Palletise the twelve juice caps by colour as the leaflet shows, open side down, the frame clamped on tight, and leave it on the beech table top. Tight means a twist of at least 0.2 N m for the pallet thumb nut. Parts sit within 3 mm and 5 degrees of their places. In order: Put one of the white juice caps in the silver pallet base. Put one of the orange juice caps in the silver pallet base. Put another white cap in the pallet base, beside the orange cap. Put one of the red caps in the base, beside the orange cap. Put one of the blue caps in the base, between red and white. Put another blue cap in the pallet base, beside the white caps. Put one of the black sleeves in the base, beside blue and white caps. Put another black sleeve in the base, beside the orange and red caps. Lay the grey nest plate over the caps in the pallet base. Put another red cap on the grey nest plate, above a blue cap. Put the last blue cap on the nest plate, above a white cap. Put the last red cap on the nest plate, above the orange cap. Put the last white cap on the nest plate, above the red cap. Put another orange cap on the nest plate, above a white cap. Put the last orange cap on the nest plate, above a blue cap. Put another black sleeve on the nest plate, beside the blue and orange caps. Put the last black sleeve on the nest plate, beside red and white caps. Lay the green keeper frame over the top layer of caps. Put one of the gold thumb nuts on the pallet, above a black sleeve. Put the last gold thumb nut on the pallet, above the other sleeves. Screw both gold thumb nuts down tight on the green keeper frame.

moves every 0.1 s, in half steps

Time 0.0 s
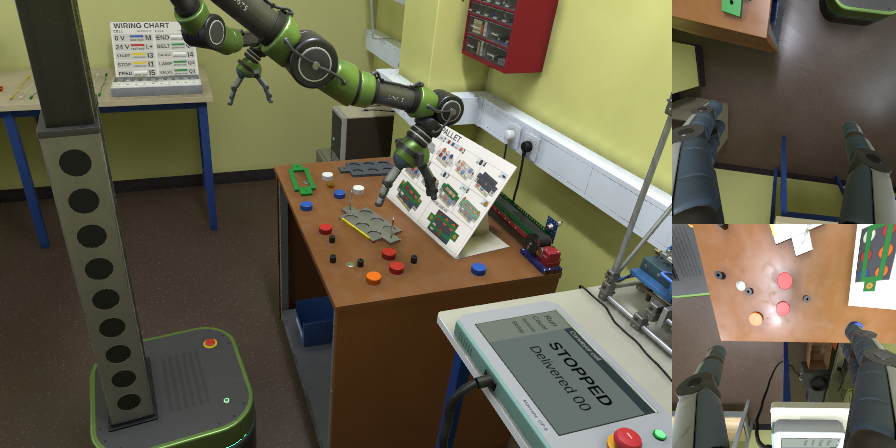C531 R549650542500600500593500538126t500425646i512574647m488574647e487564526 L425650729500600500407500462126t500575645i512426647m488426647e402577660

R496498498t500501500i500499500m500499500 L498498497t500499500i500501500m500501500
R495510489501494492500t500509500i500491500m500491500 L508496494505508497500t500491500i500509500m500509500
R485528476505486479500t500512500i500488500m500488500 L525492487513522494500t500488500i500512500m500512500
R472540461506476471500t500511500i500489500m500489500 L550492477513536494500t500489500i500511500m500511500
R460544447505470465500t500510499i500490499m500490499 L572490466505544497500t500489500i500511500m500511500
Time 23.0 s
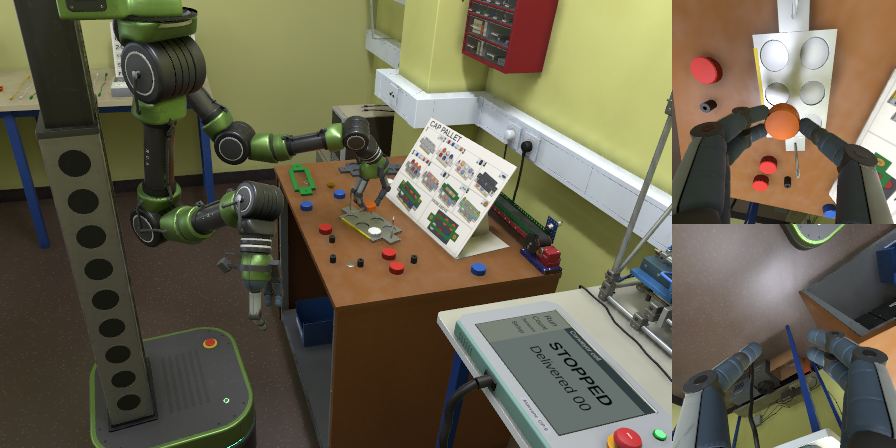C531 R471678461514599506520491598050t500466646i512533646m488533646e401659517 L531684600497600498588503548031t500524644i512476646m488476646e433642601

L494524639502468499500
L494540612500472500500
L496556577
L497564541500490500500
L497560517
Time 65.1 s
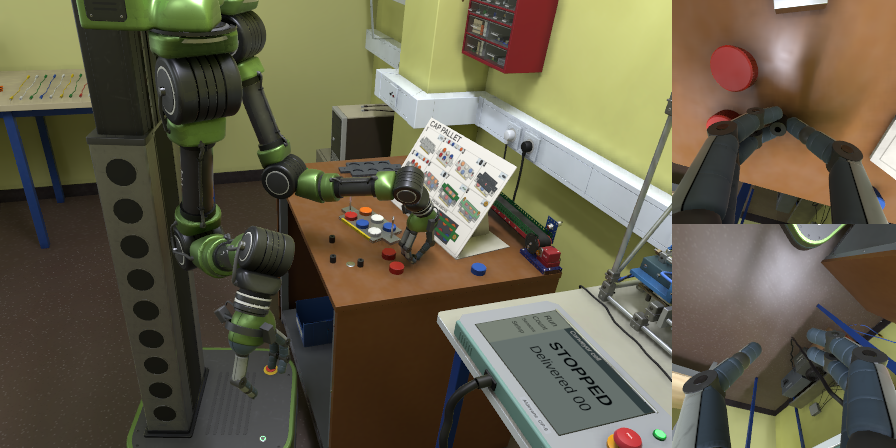C531 R474678417516599501553491584050t500466646i512533646m488533646e429659494 L561702554492600496589509545005t500511643i512490645m488488646e469655577

L501448502t500496499i500504499m500506498
L495422513500494500500t500496499i500503499
L484406536500484500500m500505498
L468404562500474500500
L455408586500468500500
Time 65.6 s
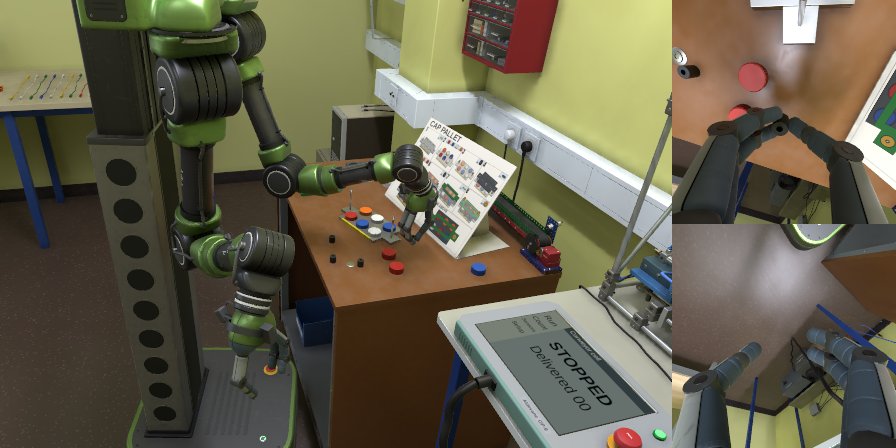C531 R474678417516599501553491584050t500466646i512533646m488533646e429659494 L559687560493600495585509552007t500512644i512490646m488487646e470655578

L447420599500464500500m500507498
L446432604501464502500t500494497i500504498m500508497
L449452600501466502500t500493497
L455474588501470502500
L465498569501478502500
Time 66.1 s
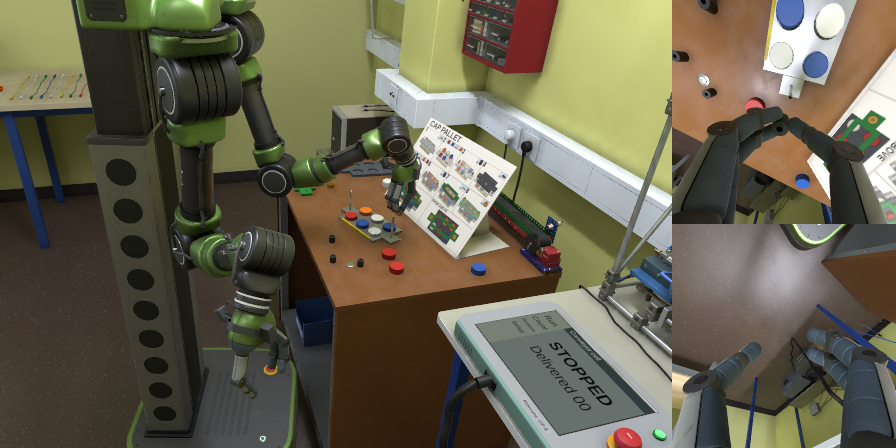C531 R474678417516599501553491584050t500466646i512533646m488533646e429659494 L550677578494600494571509570007t500512644i512490645m488487646e465657583

L477520541501486502500m500509496
L487526519t500496499i500502500m500506498
L493522507
hold
Li500502499
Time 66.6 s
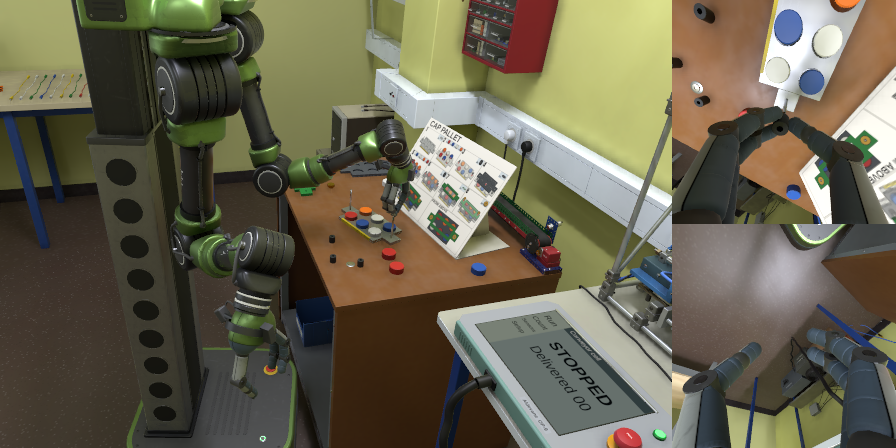C531 R474678417516599501553491584050t500466646i512533646m488533646e429659494 L548680582494600494568509573007t500512644i512490646m488487646e461658584

hold
Lt500496499i500501499m500505498
Lt500497499
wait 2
L499500498
hold
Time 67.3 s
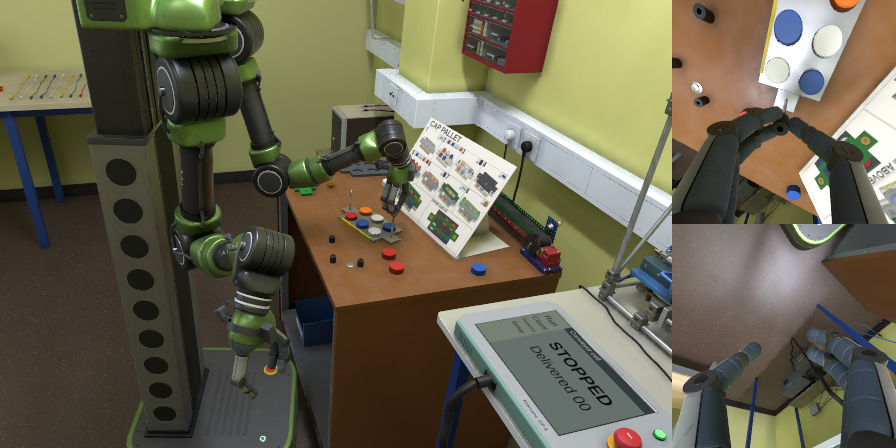C531 R474678417516599501553491584050t500466646i512533646m488533646e429659494 L548681582494600494568509573007t500513645i512489645m488487646e461658584

hold
hold
L497500500497500495500
L496504501494500492500
L496506501494500492500
L497510502
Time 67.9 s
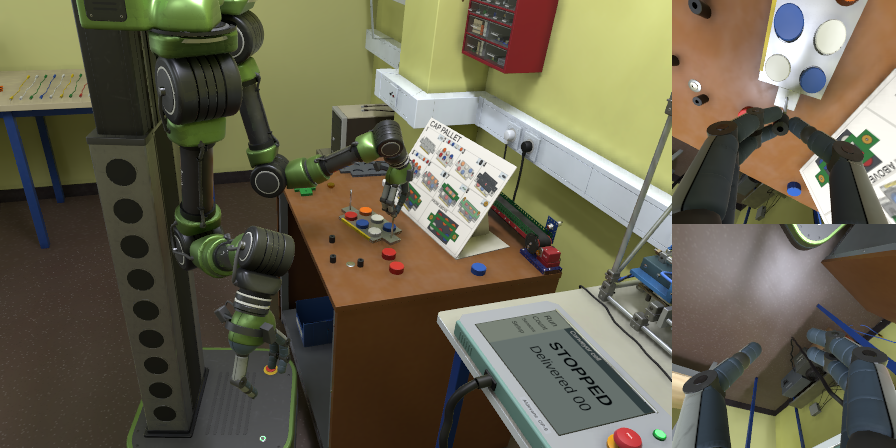C531 R474678417516599501553491584050t500466646i512533646m488533646e429659494 L548681582497600492568508573008t500513645i512489645m488487646e459659585

L498512501
L498514501
L498512501
hold
hold
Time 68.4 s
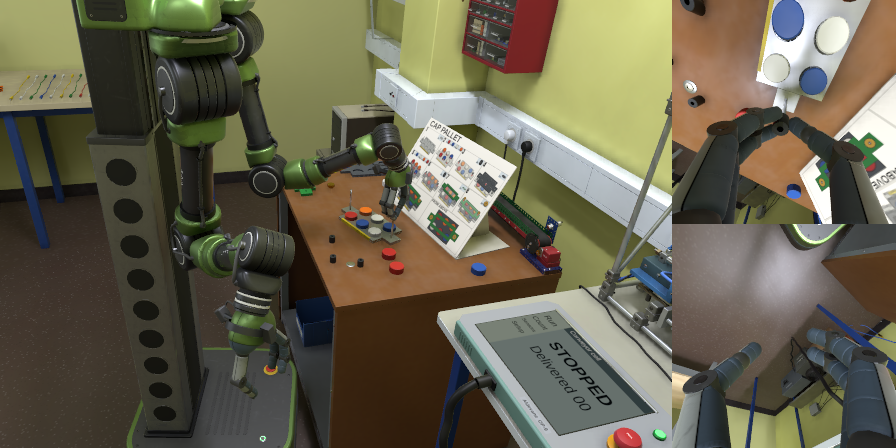C531 R474678417516599501553491584050t500466646i512533646m488533646e429659494 L548684582497600491568508573008t500513645i512490645m488487646e458659585

hold
hold
L497502500499500498500
L497506500498500497500
L497512500
L498522501
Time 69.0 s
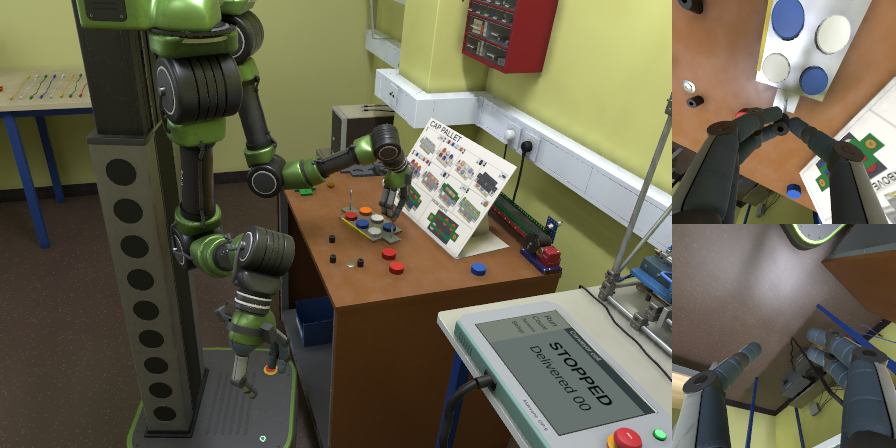C531 R474678417516599501553491584050t500466646i512533646m488533646e429659494 L548684582498600491568508573008t500513645i512490645m488487646e457659585

L498540501
L498556501
L500568500t500496498m500506498
L500572500i500501500
L499560498
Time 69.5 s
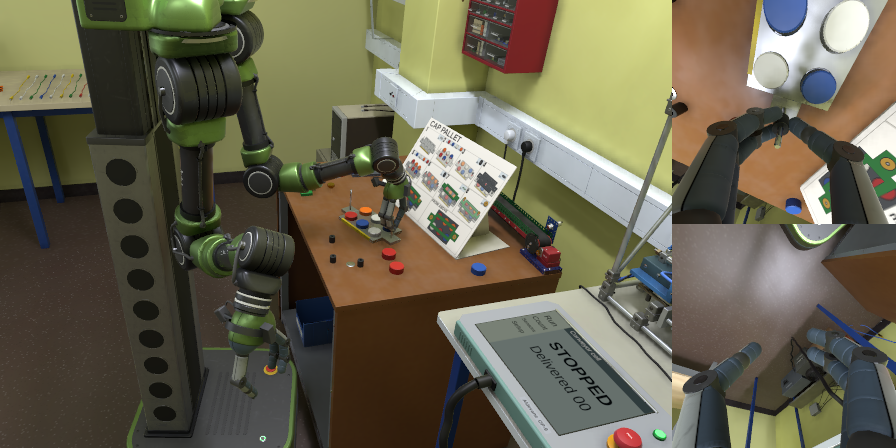C531 R474678417516599501553491584050t500466646i512533646m488533646e429659494 L548695582498600490568508573008t500513644i512489645m488487646e454660586

L497540500t500495499
L497520500i500502499m500507497
Lt500495498
Lt500495498
hold
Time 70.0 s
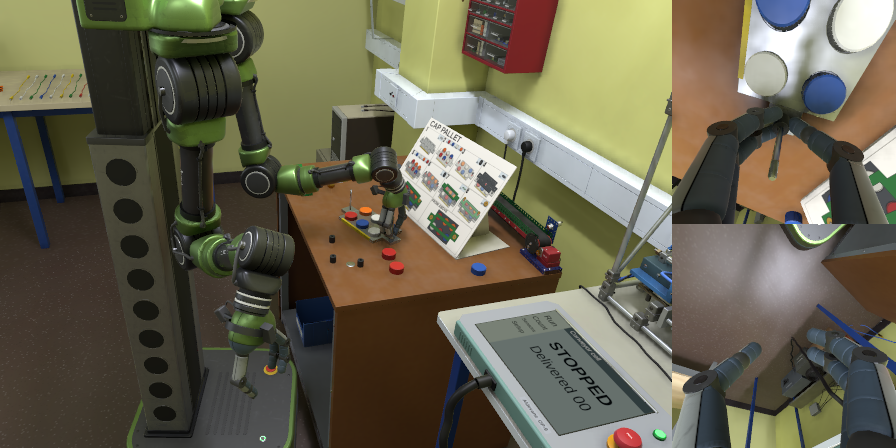C531 R474678417516599501553491584050t500466646i512533646m488533646e429659494 L548700582499600490568508573007t500513644i512490645m488487646e453660586

L497500500
hold
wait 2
Lt500498499i500501500m500503499
L498498501t500499500i500500501m500500501
L498496501t500501500i500498500m500498500
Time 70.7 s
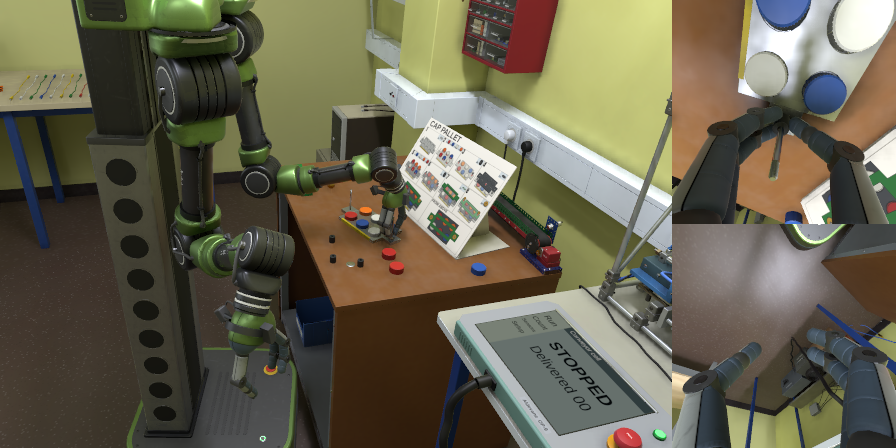C531 R474678417516599501553491584050t500466646i512533646m488533646e429659494 L548700582499600491568508573008t500513645i512489646m488487647e453660586

L498492501t500503500i500497500m500497500
L498484501t500504500i500495500m500496500
L498472501t500509500i500490500m500492499
L498450501t500510501i500489501m500491500
L497426500i500491501
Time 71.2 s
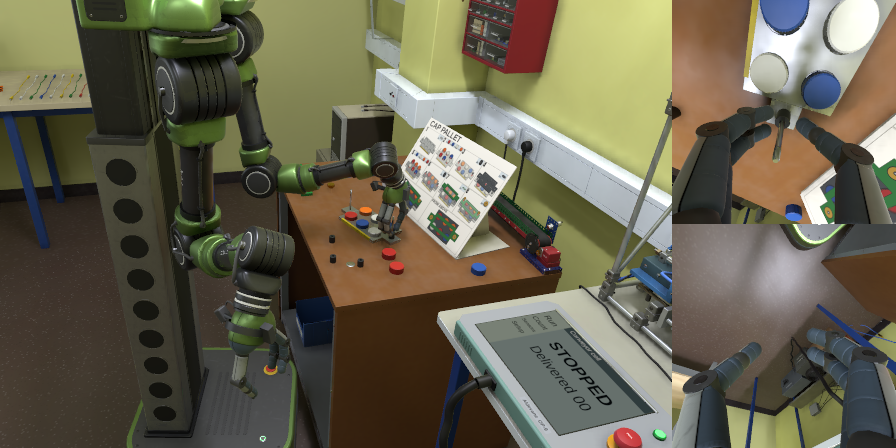C531 R474678417516599501553491584050t500466646i512533646m488533646e429659494 L548695582499600490568508573028t500523645i512479646m488478646e453660586

L496398498500502500500
L490384490501504502500
L471406459501510502500
L452442426502516503500i500499500
L434486400502522503500
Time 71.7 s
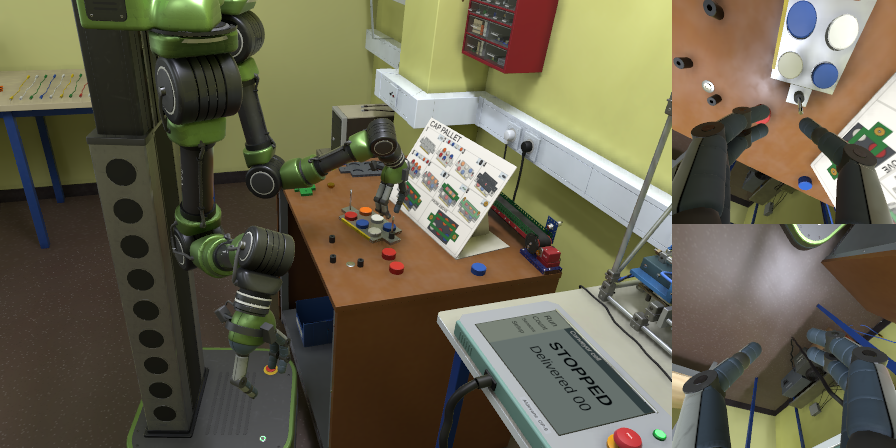C531 R474678417516599501553491584050t500466646i512533646m488533646e429659494 L543679575498600491572508569033t500526646i512476647m488475646e457659585

L424518390502526503500
L423540388502530503500
L425552391502530503500
L432558401501530504500
L441558414501528504500
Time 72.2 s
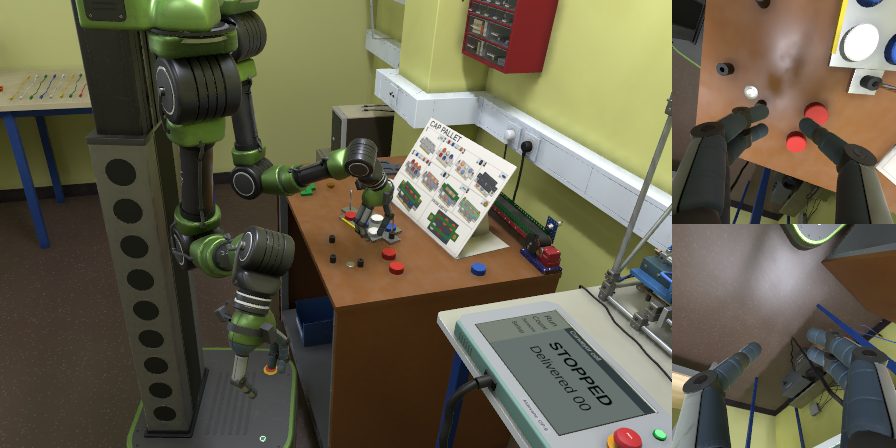C531 R474678417516599501553491584050t500466646i512533646m488533646e429659494 L530686555494600495584508554033t500526646i512475647m488475646e447660584

L454554435501524504500
L466548453501518502500
L478532472
L488518486500506500500
hold
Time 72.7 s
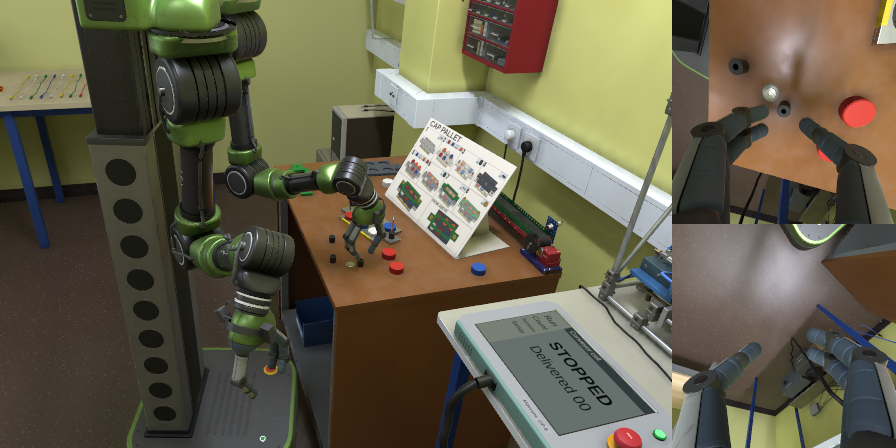C531 R474678417516599501553491584050t500466646i512533646m488533646e429659494 L524694547493600496589508546033t500526646i512475647m488475646e443661585

L497502500
hold
hold
L498516504
L497532507
L496546508
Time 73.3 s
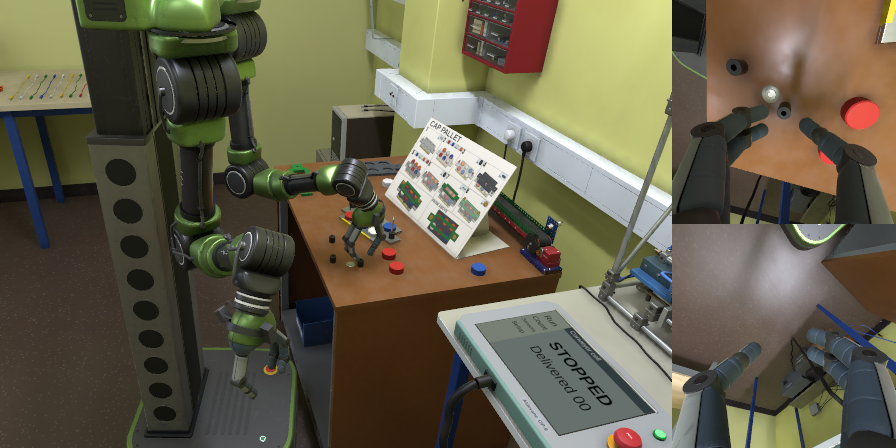C531 R474678417516599501553491584050t500466646i512533646m488533646e429659494 L524696547493600496589508545033t500526646i512475647m488475646e442661586

L497548507
L498534504
L497520502
hold
hold
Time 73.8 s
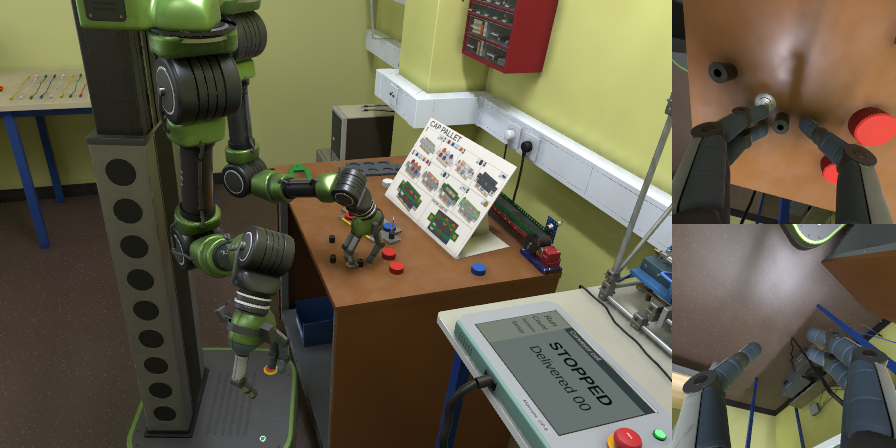C531 R474678417516599501553491584050t500466646i512533646m488533646e429659494 L524702548493600496589508545033t500526646i512475647m488475646e441661587

hold
Lt500491500i500508500m500508500
L499502498t500488500i500512500m500511500
Lt500489500i500511500m500511500
Lt500494498i500505499m500504499
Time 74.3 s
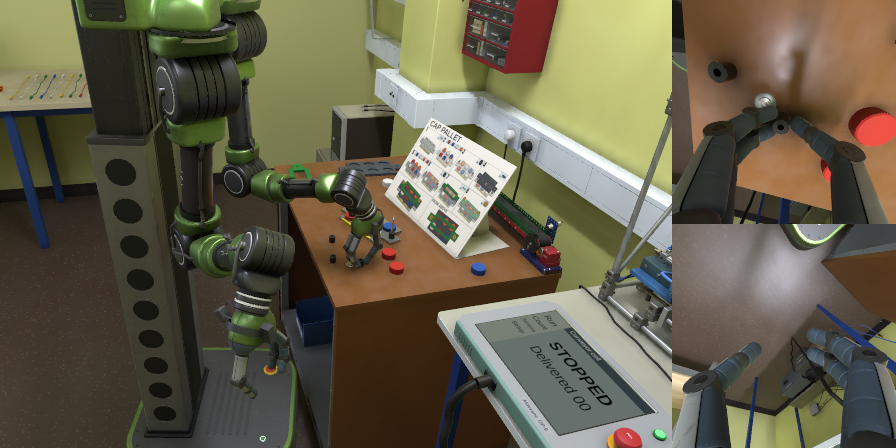C531 R474678417516599501553491584050t500466646i512533646m488533646e429659494 L524702548493600496589508545012t500515646i512486647m488485647e441661587

L498498501t500487494i500510496m500510496
L498488501498500501500t500486494i500511496m500511496
L500462503t500487495i500511496m500511496
L499432508500498500500t500486494i500512495m500513495
L495414538500484500500t500488495i500509497m500514495
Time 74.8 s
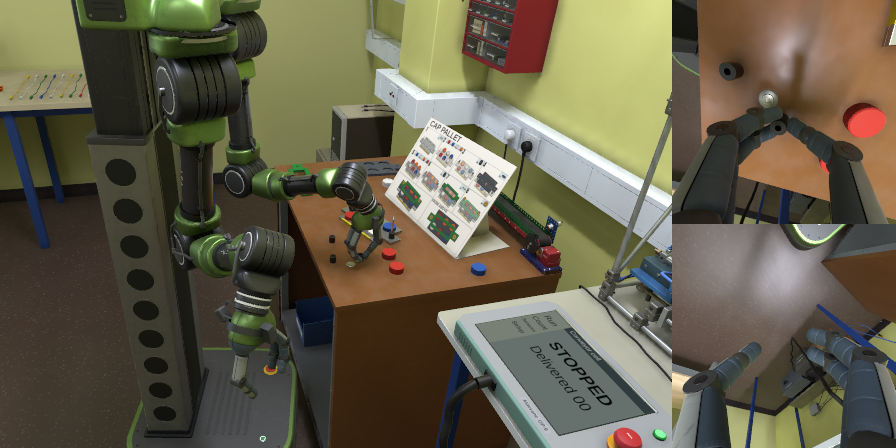C531 R474678417516599501553491584050t500466646i512533646m488533646e429659494 L524696548492600496589509546005t500510643i512490645m488486646e441661586

L490410576500468500500t500489495i500508497m500513495
L488420611500456500500t500490496
L487432634500450500500t500491496i500507497m500512496
L487444647501446502500m500511496
L484452651501446502500t500491497i500506498m500510497
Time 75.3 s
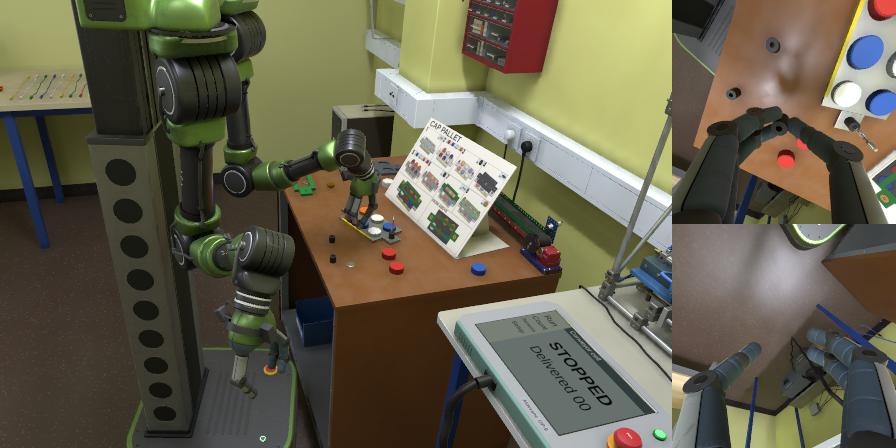C531 R474678417516599501553491584050t500466646i512533646m488533646e429659494 L523682570494600493571509569006t500511644i512489645m488487646e440661588

L484460654501446502500t500492497
L482466655503446500500m500510496
L483470656503444500500t500492497i500505498m500508497
L483474659503444500500t500493497
L485478658503446500500t500494498i500504498m500507497
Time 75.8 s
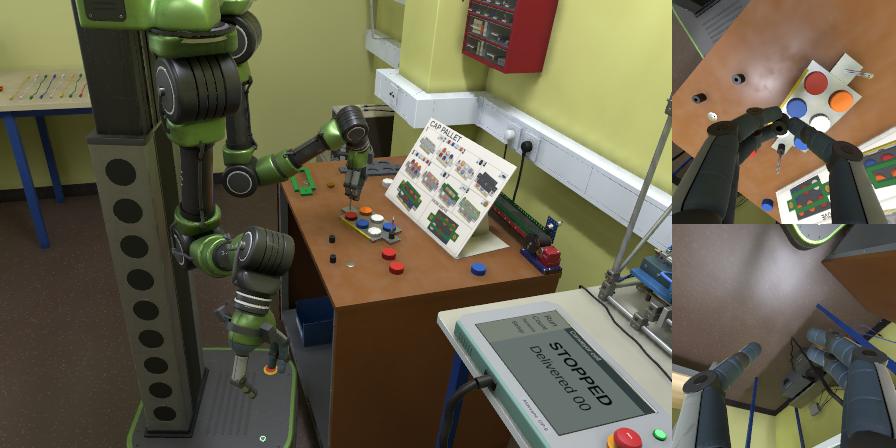C531 R474678417516599501553491584050t500466646i512533646m488533646e429659494 L520676599497600491542510590007t500512644i512489646m488487646e439661588

L485484655503448500500
L487496637503454500500
L487508612503460500500i500503499m500508497
L490526576503472500500
L493538542
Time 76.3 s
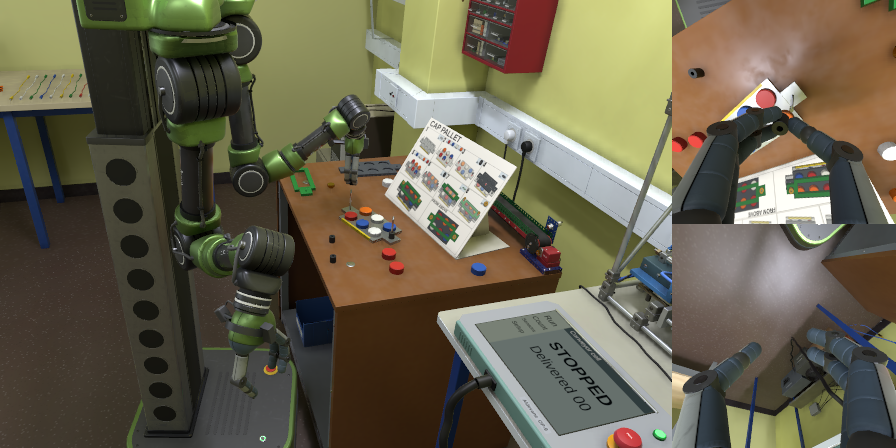C531 R474678417516599501553491584050t500466646i512533646m488533646e429659494 L518677622499600491516509598007t500512644i512489646m488487646e443661589

L496534518
hold
hold
hold
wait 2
L501502502498498501500
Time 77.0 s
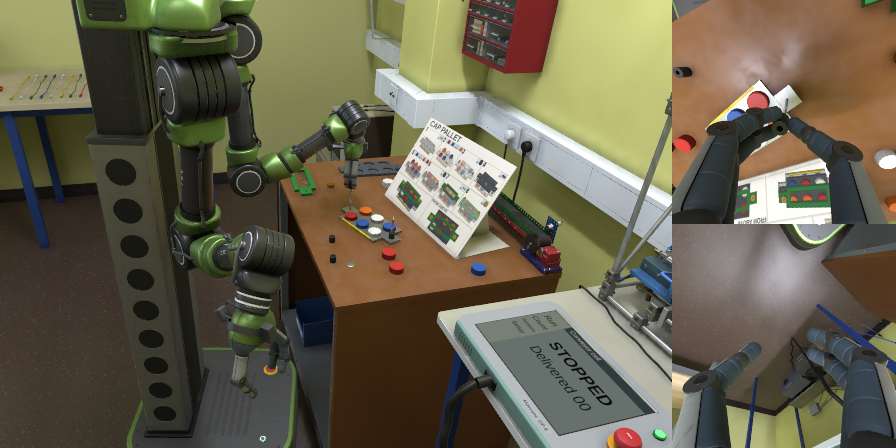C531 R474678417516599501553491584050t500466646i512533646m488533646e429659494 L518680623499600492514508599007t500512644i512489646m488487646e441661589

L501508502
L501510502497498502500
L500512503
L498512501
L498514501
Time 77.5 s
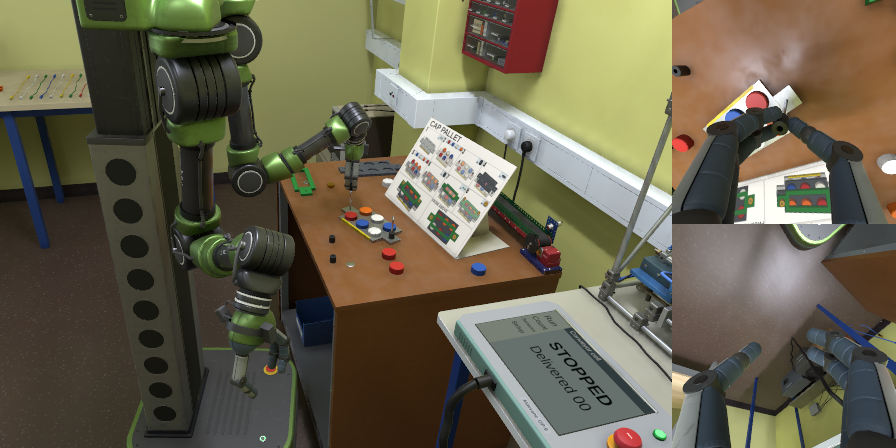C531 R474678417516599501553491584050t500466646i512533646m488533646e429659494 L518682624498599490513510599007t500512644i512489646m488487646e442661589

hold
hold
hold
hold
L498502501502500496500
L497506500503500493500
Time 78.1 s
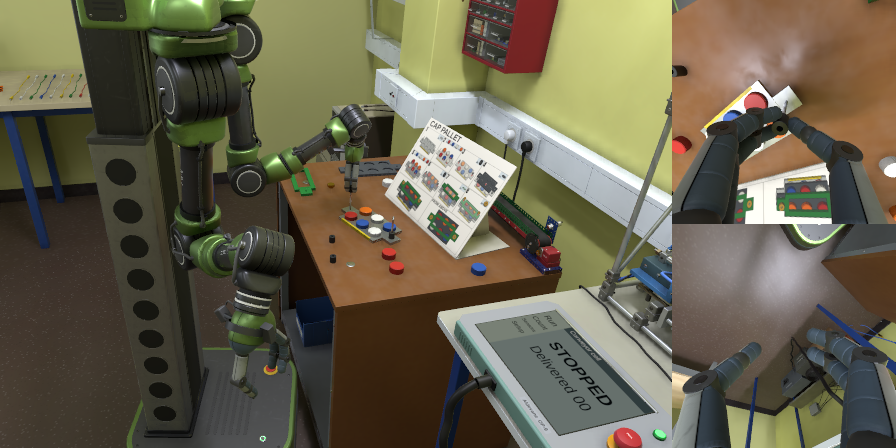C531 R474678417516599501553491584050t500466646i512533646m488533646e429659494 L518684624498599490513510599007t500512644i512489646m488487646e441661589

L497512500
L497522500501500494500
L497538500
L497556500
L499570498
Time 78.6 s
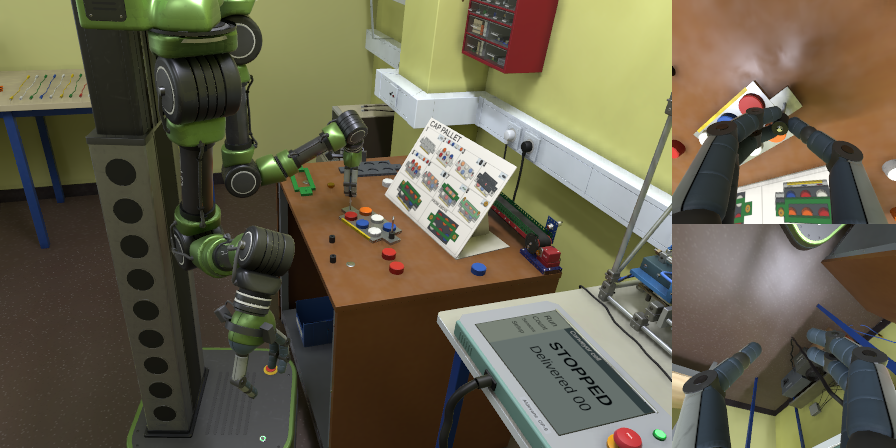C531 R474678417516599501553491584050t500466646i512533646m488533646e429659494 L518689624501600491514509599007t500512644i512489646m488487646e437661587

L499574498
L499562498
L498542501
L498522501
hold
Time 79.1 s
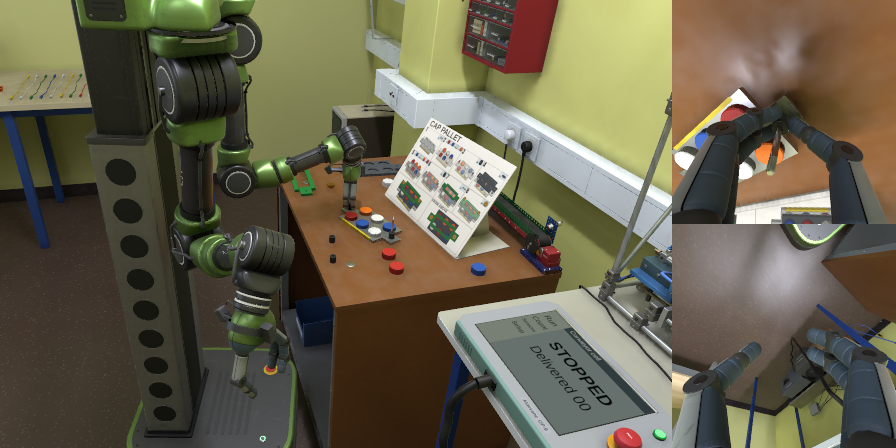C531 R474678417516599501553491584050t500466646i512533646m488533646e429659494 L518700624501600491514509599007t500512644i512489646m488487646e434661587

hold
Lt500495498
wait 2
Lt500497499i500501499m500504498
L498500501t500500501i500501500m500501500
L498498501t500502500i500499500m500499500
L498494501t500503500i500497500m500497500
L498486501t500505500i500496500m500496500
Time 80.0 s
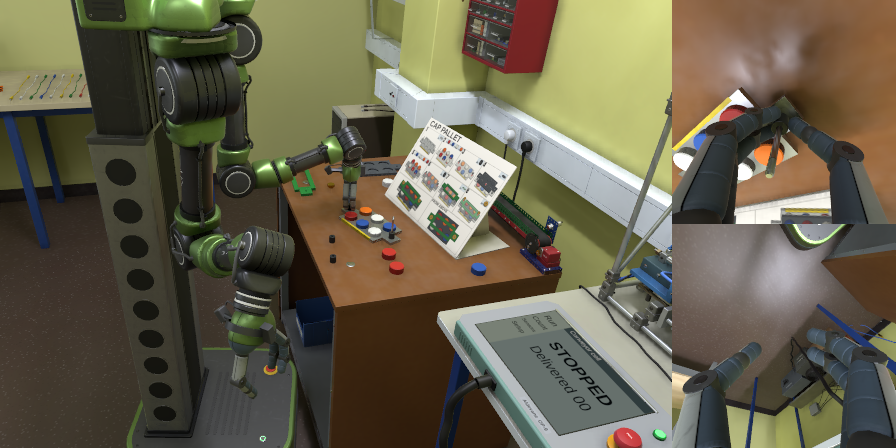C531 R474678417516599501553491584050t500466646i512533646m488533646e429659494 L518700624501600491514509599010t500514645i512488646m488485646e434661586

L498474501t500509500i500490500m500492500
L497456500t500509500i500489500m500491500
L497442500t500507501i500492501m500494500
L498434501
L500430500
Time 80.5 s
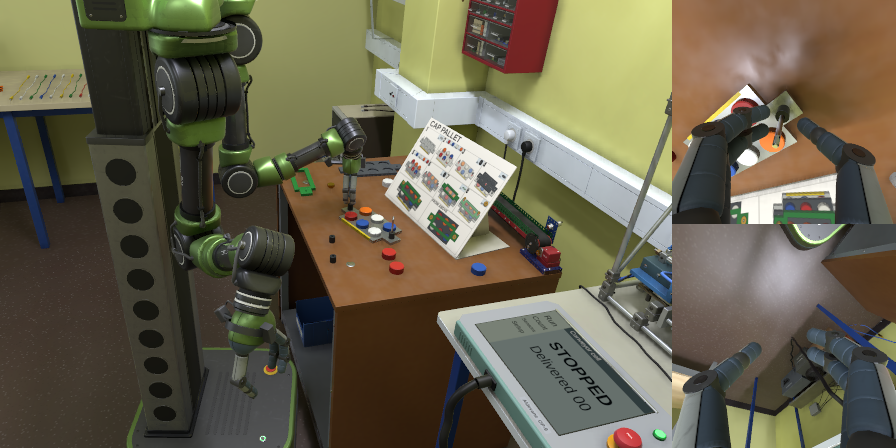C531 R474678417516599501553491584050t500466646i512533646m488533646e429659494 L518692624501600491514508599031t500524645i512476646m488476646e436661587

L500428500t500501500
L499430498
L498448497
hold
L497486500
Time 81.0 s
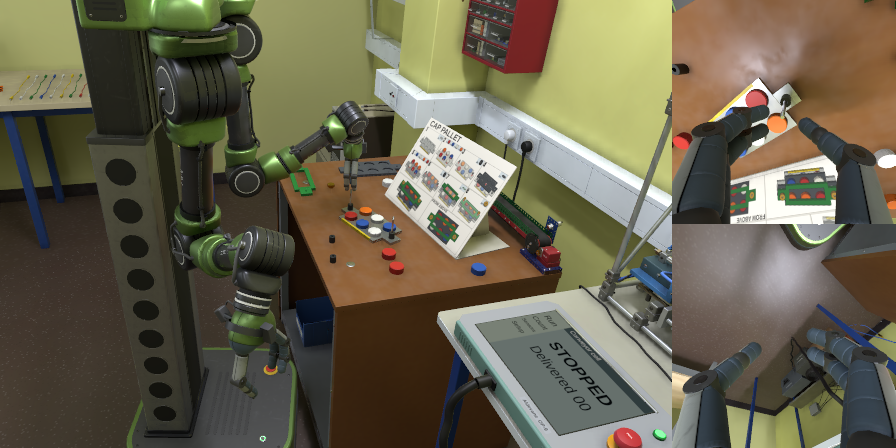C531 R474678417516599501553491584050t500466646i512533646m488533646e429659494 L518681624501600491514508599032t500525645i512476647m488476646e440661588

hold
hold
hold
L506488525500496500500t500505500i500496500m500496500
L514480554501494502500t500513500i500487500m500487500
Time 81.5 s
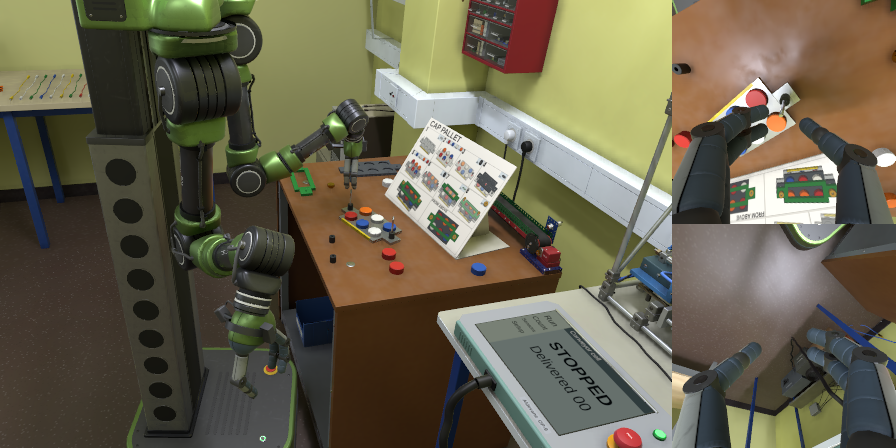C531 R474678417516599501553491584050t500466646i512533646m488533646e429659494 L518679625501600491513509599036t500527645i512474647m488474646e441661589

L522478590503490500500t500520500i500480500m500480500
L529486614503486500500t500525500i500475500m500475500
L535496632503484500500t500526500i500473500m500474500
L538504640506484501500t500524500i500474499m500477500
L537510643506484501500i500482499m500484500
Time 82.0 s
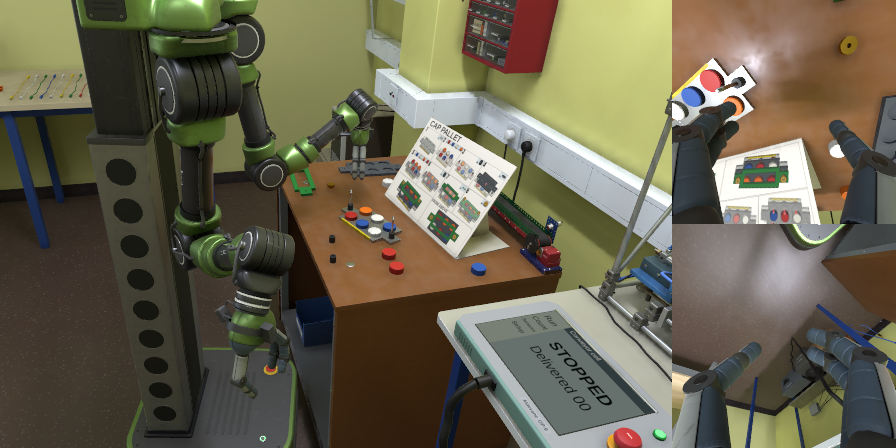C531 R474678417516599501553491584050t500466646i512533646m488533646e429659494 L525678648501600493504507600109t500564646i512437647m488439647e454659596

L536514644506484501500t500510499m500489499
L533518646506482501500
L530520646504482499500t500502500
L530524646504482499500m500499500
L531528644504484499500
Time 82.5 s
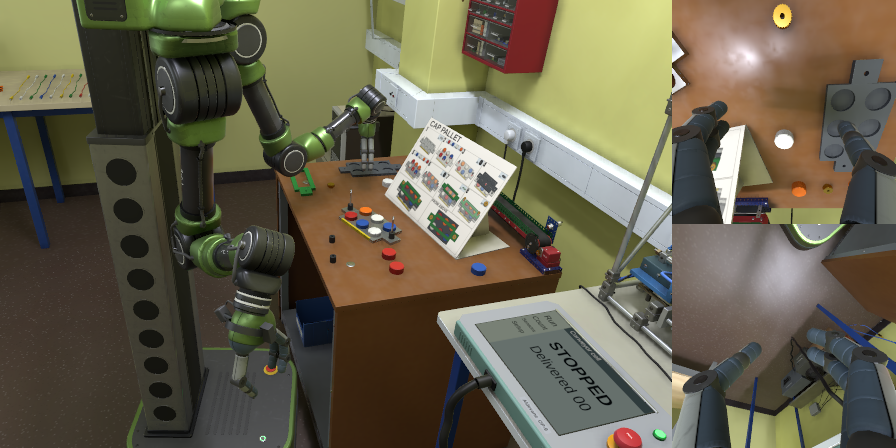C531 R474678417516599501553491584050t500466646i512533646m488533646e429659494 L531682676501600495492505600122t500570646i512431647m488431646e467654609

L533532643506484501500
L534536641506484501500
L531538627506484501500
L527538611506486501500
L521538585504488499500
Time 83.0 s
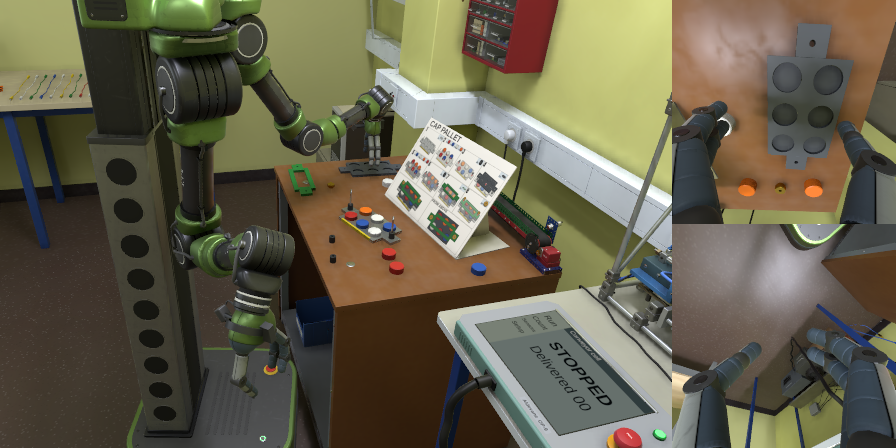C531 R474678417516599501553491584050t500466646i512533646m488533646e429659494 L538689701500600497482503598122t500570646i512431647m488431647e478644625

L515534563504492499500
L508526536
hold
hold
hold
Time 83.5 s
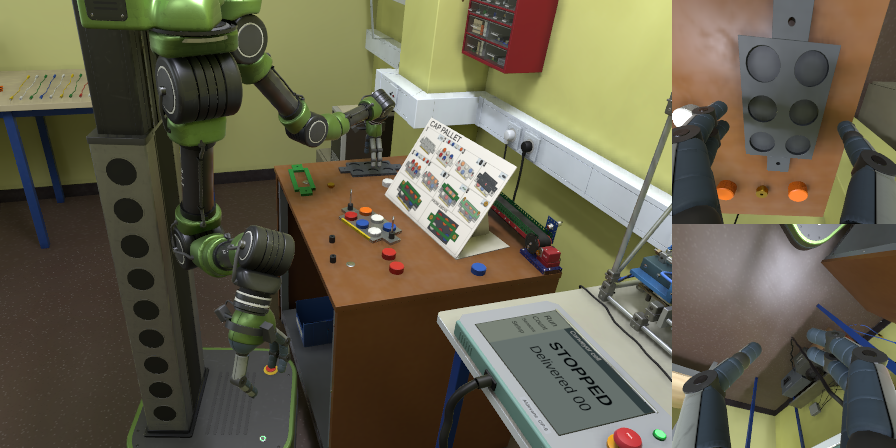C531 R474678417516599501553491584050t500466646i512533646m488533646e429659494 L539694708500600498480502598122t500570646i512431647m488431647e481639630

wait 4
L500496497
hold
hold
L500518497502498499500
L501538494
L501548494
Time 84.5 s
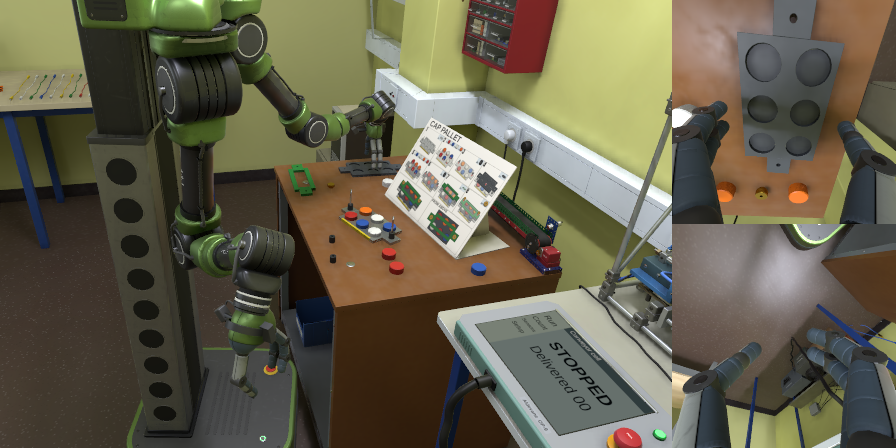C531 R474678417516599501553491584050t500466646i512533646m488533646e429659494 L540696707500600499479501598122t500570646i512431647m488431647e482639630

L500542497
L499532498
L499526498
L499518498
hold
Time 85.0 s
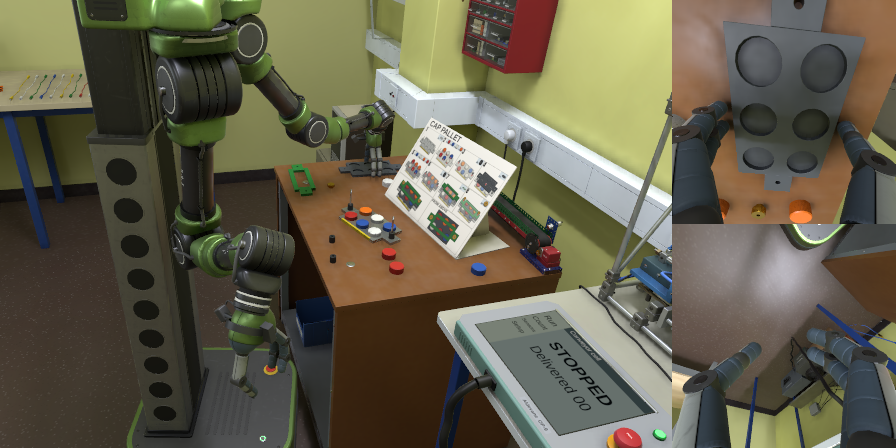C531 R474678417516599501553491584050t500466646i512533646m488533646e429659494 L540703707500600499479501598122t500570646i512431647m488431647e482639630

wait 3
Lt500495500i500505500m500505500
hold
Lt500495500i500505500m500505500
Lt500495500i500505500m500505500
Lt500494500i500506500m500505500
L499498498t500499500i500506500m500506500
L497496500t500495501i500503501m500503501
L497492500t500488503i500508502m500508502
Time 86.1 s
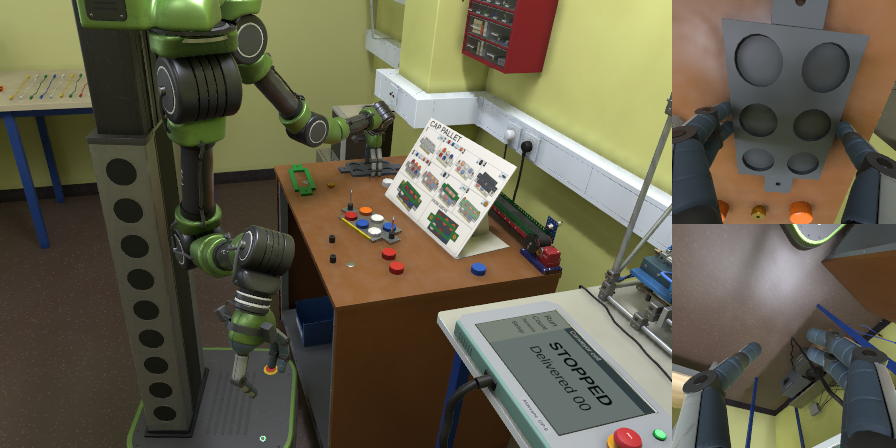C531 R474678417516599501553491584050t500466646i512533646m488533646e429659494 L540703707501600499479501598111t500566645i512438646m488438646e482639630

L497488500t500480503i500512502m500512502
L498482497t500479503i500515502m500515502
L497466495500502500500t500480502i500516502m500516502
L491442491500504500500
L476428473500512500500
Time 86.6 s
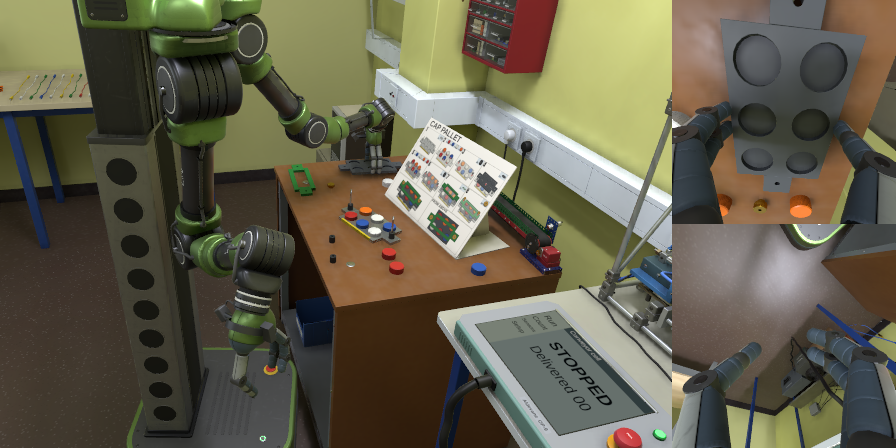C531 R474678417516599500553491584050t500466646i512533646m488533646e429659494 L539699707500600499479501598109t500563645i512438646m488438646e481640629

L451424441500524500500
L432432411500534500500
L425438391500542500500
L430444378500544500500
L439450369500546500500
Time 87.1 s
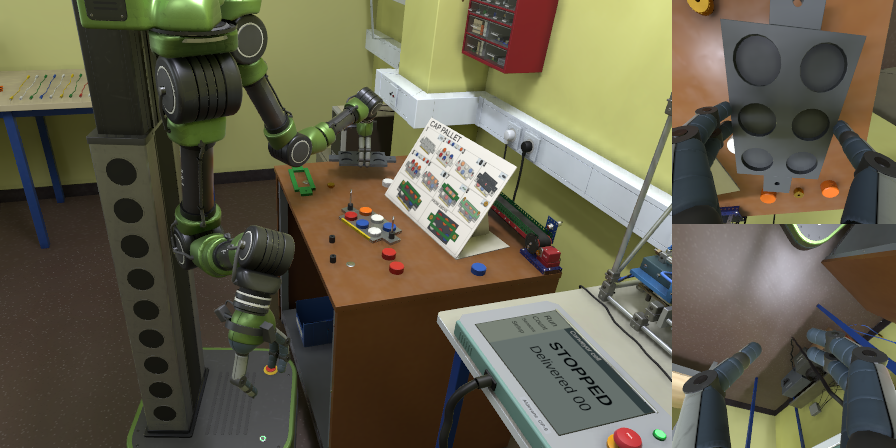C531 R474678417516599500553491584050t500466646i512533646m488533646e429659494 L529687692501600499500501600108t500563645i512438646m488438646e468652616

L450456361498546501500
L463462355498544501500
L475466351498544501500
L485470351498544501500
L494474350498546501500
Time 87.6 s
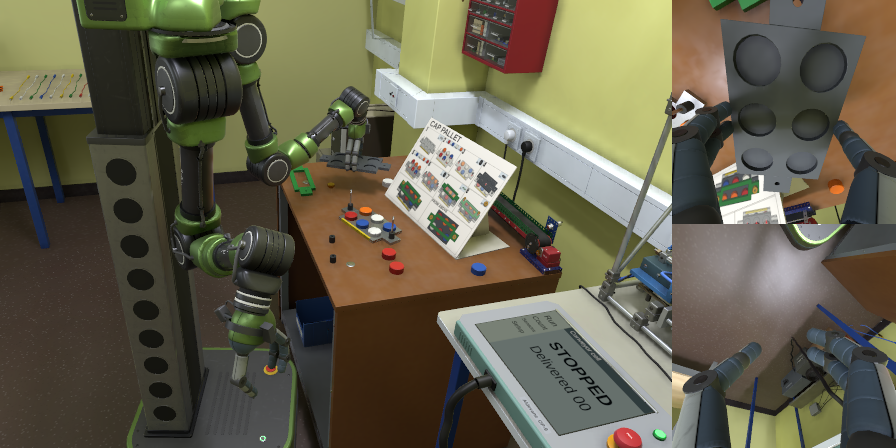C531 R474678417516599500553491584050t500466646i512533646m488533646e429659494 L522679664500600500529500596108t500563645i512438646m488438646e454659600

L504478347498546501500
L512482344497544500500
L519484347497544500500
L524486348499544498500
L529490347498544501500
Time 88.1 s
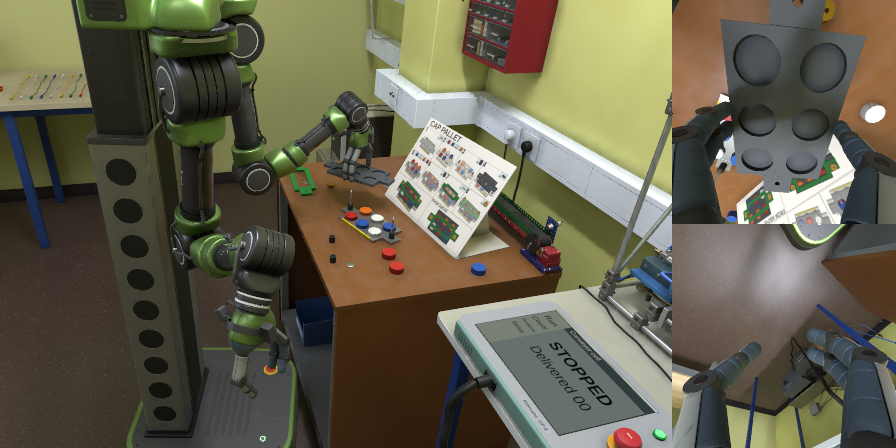C531 R474678417516599501553491584050t500466646i512533646m488533646e429659494 L524676635500600500556500583108t500563645i512438646m488438646e445661591

L534494348498544501500
L538496353497544500500
L537502366497540500500
L533510384497534500500
L525524411499526498500
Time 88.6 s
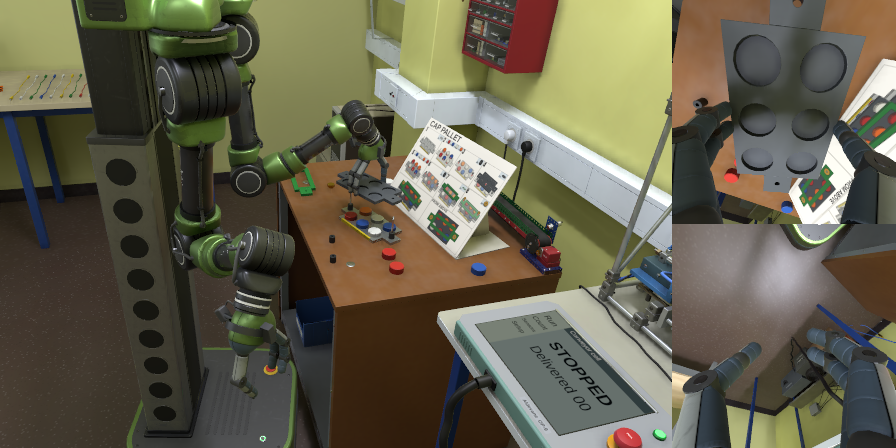C531 R474678417516599501553491584050t500466646i512533646m488533646e429659494 L531676609499600500577501564108t500563645i512438646m488438646e443661588

L517536444499516498500
L508536470
L502526489
hold
hold
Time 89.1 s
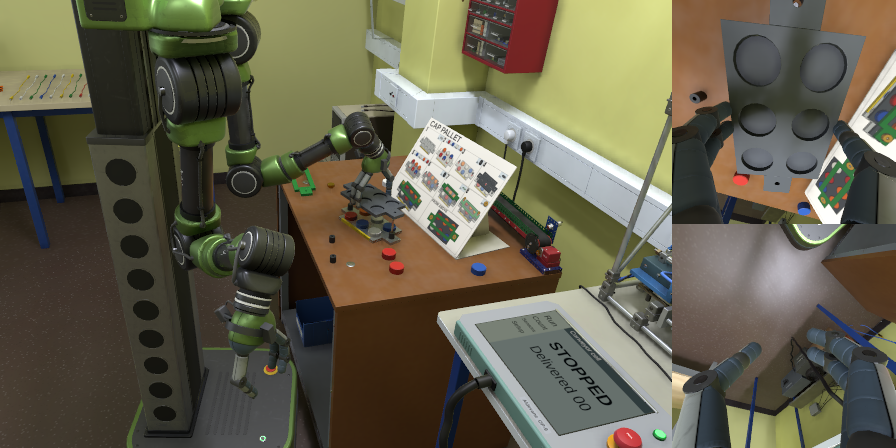C531 R474678417516599501553491584050t500466646i512533646m488533646e429659494 L533681602499600499581501559108t500563645i512438646m488438646e441661588

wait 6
L498498501
hold
hold
L496500501500502500500
L493500500
L491504501
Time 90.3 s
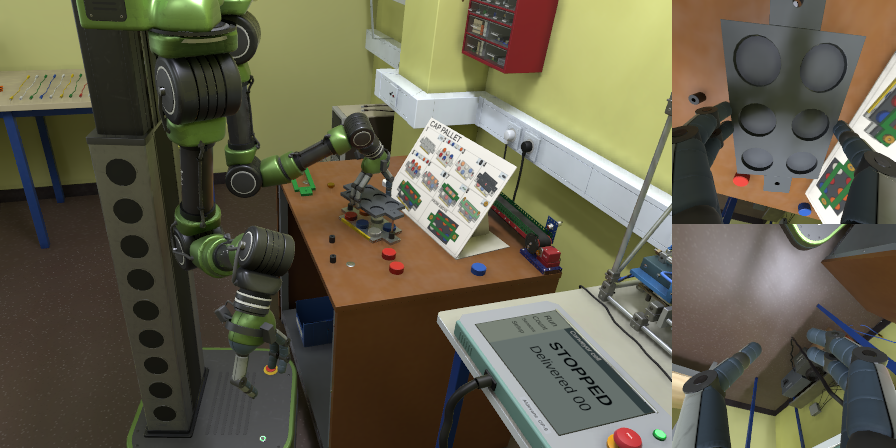C531 R474678417516599501553491584050t500466646i512533646m488533646e429659494 L533682602499600499581501558108t500563645i512438646m488438646e441661588

L493506500
L496510501
L496510501
L497508500
hold
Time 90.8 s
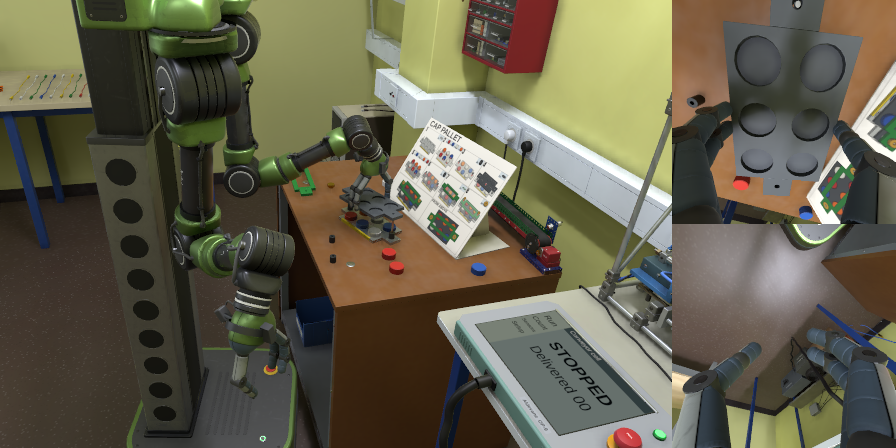C531 R474678417516599501553491584050t500466646i512533646m488533646e429659494 L533684602499600499581501558108t500563645i512438646m488438646e439661588

hold
hold
L499502498504500502500
L499504498505500504500
L499506498505500504500
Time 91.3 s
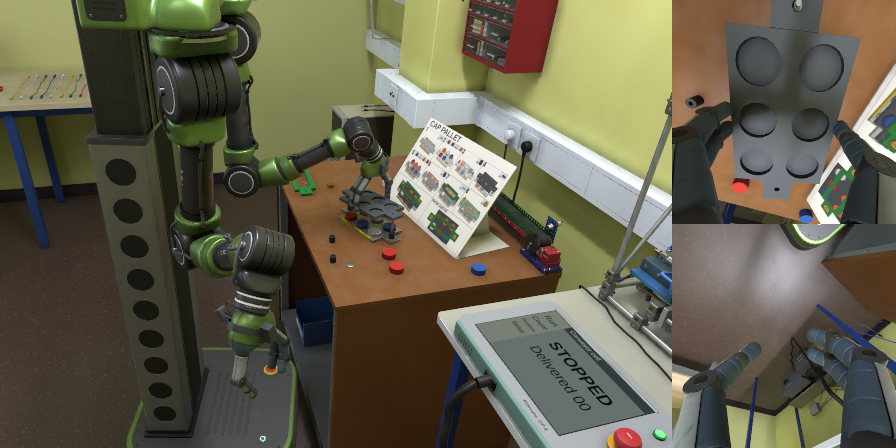C531 R474678417516599501553491584050t500466646i512533646m488533646e429659494 L533685602498600501581501558108t500563645i512438646m488438646e439661588

L499506498
L499506498
hold
L497502500
hold
